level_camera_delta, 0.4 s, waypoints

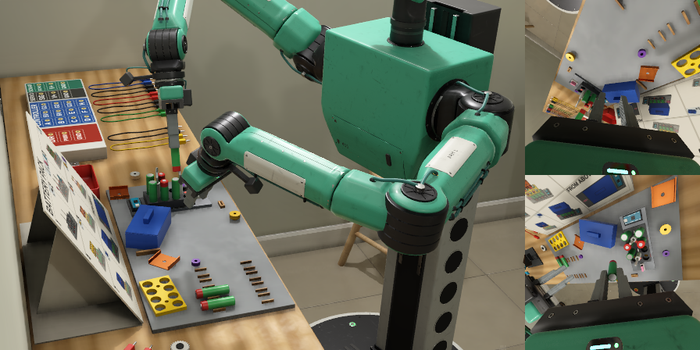R -169 738 1552, 10 93 -37, -17 38 91, 17. L -109 777 1383, -30 85 43, -65 15 -75, 27. Camera 1767, 1 46 89, 100 -3 0

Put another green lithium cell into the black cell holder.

R494488525542512509483 L523516446489460479500
